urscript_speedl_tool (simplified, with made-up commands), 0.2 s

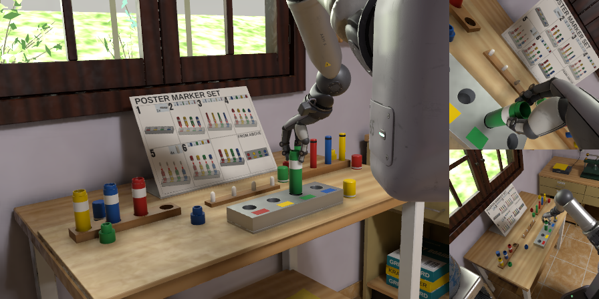R 153 231 971, -1 100 -1, -59 0 81, 22, tips 14 21 104, 20 55 105, 5 56 105, -8 36 47. Base. Camera 365, -1 21 98, 100 4 0

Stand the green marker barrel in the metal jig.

speedl(in_tool([0.004, -0.001, 0.005, 0.05, 0.01, 0.00]), a=5)
rq_move(232)
set_thumb([0.000, 0.000, 0.000])
set_index([0.000, 0.000, 0.000])
set_middle([0.000, 0.000, 0.000])
set_ring([0.000, 0.000, 0.000])
set_base([0.000, 0.000, 0.00])
